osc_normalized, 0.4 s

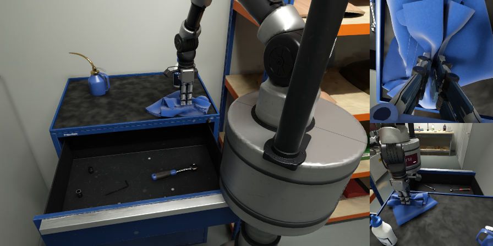R 480 -213 224, -1 0 -100, 71 -70 0, 10. Camera -89 638 824, 46 -68 -58, -83 -56 1

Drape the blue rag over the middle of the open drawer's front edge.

[-0.051, -0.074, 0.001, 0.000, 0.000, 0.000, 0.91]
